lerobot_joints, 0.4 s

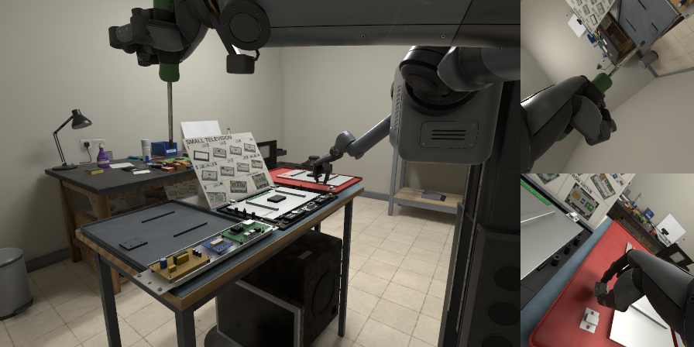R joints -55 83 8 115 19 -25 75, 379 -529 44, 2 -2 -100, 94 -34 3, 10, tips 16 26 124, 25 60 125, 6 45 63, -14 43 56. L joints 120 144 -121 116 -44 21 40, 514 492 453, 88 45 -12, -44 89 13, 0, tips 23 -35 94, 25 -44 66, 6 -38 65, -13 -38 60. Torso joints 731. Base. Camera 203 795 370, 34 -92 -22, -94 -34 -1
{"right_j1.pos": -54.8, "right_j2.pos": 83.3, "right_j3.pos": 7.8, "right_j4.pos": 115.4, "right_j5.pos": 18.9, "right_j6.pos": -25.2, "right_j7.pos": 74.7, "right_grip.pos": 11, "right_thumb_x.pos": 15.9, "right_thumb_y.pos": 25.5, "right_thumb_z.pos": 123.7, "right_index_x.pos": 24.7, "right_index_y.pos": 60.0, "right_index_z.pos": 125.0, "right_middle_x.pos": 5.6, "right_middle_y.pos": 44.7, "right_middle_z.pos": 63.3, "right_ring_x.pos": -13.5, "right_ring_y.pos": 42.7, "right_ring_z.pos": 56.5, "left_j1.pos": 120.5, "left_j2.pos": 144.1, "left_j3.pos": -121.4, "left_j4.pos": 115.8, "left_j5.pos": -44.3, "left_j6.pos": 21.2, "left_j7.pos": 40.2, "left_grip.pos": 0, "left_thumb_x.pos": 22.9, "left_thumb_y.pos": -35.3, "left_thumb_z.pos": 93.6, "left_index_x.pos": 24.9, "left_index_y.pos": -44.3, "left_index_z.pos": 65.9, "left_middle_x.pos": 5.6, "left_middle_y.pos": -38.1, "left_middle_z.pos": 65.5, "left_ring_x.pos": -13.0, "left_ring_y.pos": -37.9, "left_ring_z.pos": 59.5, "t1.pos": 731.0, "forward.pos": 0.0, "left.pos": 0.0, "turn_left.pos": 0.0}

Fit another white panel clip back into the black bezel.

{"right_j1.pos": -56.8, "right_j2.pos": 78.8, "right_j3.pos": 13.9, "right_j4.pos": 125.7, "right_j5.pos": 23.6, "right_j6.pos": -37.2, "right_j7.pos": 69.5, "right_grip.pos": 1, "right_thumb_x.pos": 18.4, "right_thumb_y.pos": 36.3, "right_thumb_z.pos": 121.7, "right_index_x.pos": 23.7, "right_index_y.pos": 51.0, "right_index_z.pos": 122.0, "right_middle_x.pos": 5.6, "right_middle_y.pos": 44.8, "right_middle_z.pos": 63.3, "right_ring_x.pos": -13.3, "right_ring_y.pos": 42.8, "right_ring_z.pos": 56.5, "left_j1.pos": 119.8, "left_j2.pos": 143.6, "left_j3.pos": -120.0, "left_j4.pos": 115.6, "left_j5.pos": -44.4, "left_j6.pos": 21.5, "left_j7.pos": 41.3, "left_grip.pos": 0, "left_thumb_x.pos": 22.7, "left_thumb_y.pos": -36.1, "left_thumb_z.pos": 93.7, "left_index_x.pos": 24.8, "left_index_y.pos": -45.1, "left_index_z.pos": 63.9, "left_middle_x.pos": 5.6, "left_middle_y.pos": -37.4, "left_middle_z.pos": 59.6, "left_ring_x.pos": -13.3, "left_ring_y.pos": -37.8, "left_ring_z.pos": 59.5, "t1.pos": 725.8, "forward.pos": 0.0, "left.pos": 0.0, "turn_left.pos": 0.0}
